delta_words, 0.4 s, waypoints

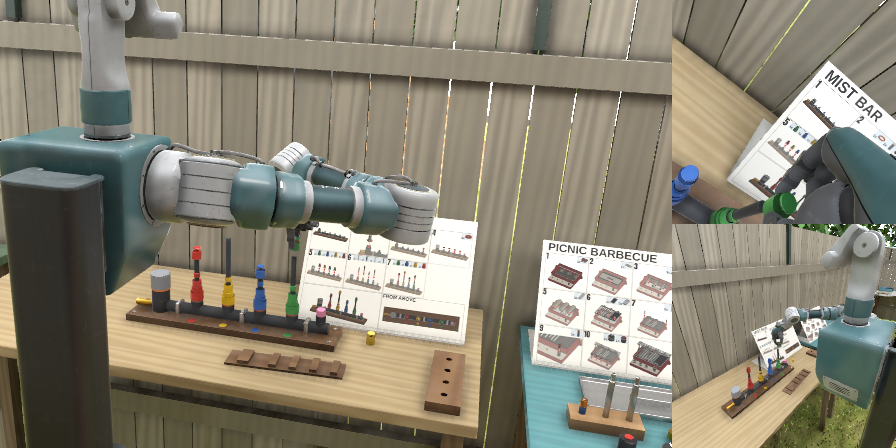R -69 505 1444, -1 100 -5, 22 5 97, 6, tips 16 32 124, 15 62 125, 7 45 62, -10 43 56, -22 42 50. Base. Camera 745, 2 30 95, 100 -5 0

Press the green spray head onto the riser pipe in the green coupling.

R right 1 down 13 away 4 tipaway 0 close 6t500513496i502487495m500500500r500500500l501499501 B500500500
